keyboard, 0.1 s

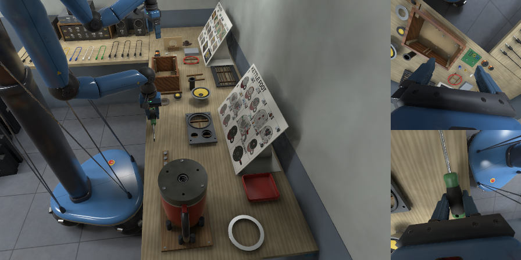R -204 782 884, 0 100 0, -99 0 -13, 33. L -227 570 1338, 0 100 0, -52 0 86, 94. Base. Camera 841, 0 70 71, 100 0 0

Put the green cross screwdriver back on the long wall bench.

R> d1 x7
